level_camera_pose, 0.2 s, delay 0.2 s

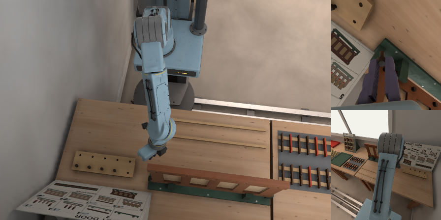R -74 1157 326, -21 95 -23, 71 31 64, 11. Base. Camera 1287, -2 91 41, 100 2 0
R481789332479595477571531564011 B500500500

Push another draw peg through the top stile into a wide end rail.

R502780338466585459559553561000
